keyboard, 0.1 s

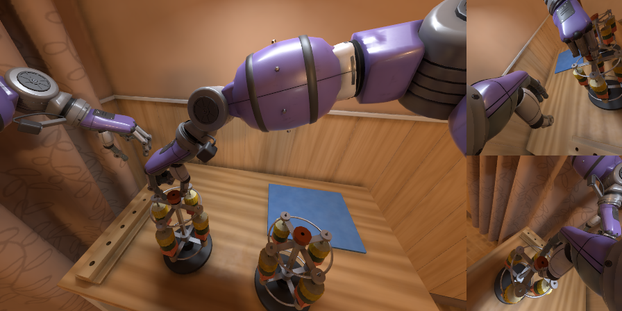R -137 291 267, 0 100 0, -100 0 4, 12, tips 9 28 125, 21 66 125, 7 44 70, -10 41 63. L -276 267 394, 10 99 13, -92 14 -36, 39, tips 15 -20 124, 24 -74 125, 7 -74 125, -10 -40 66. Base. Camera 529, 0 57 82, 100 0 0

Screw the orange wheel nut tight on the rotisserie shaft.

R> x12
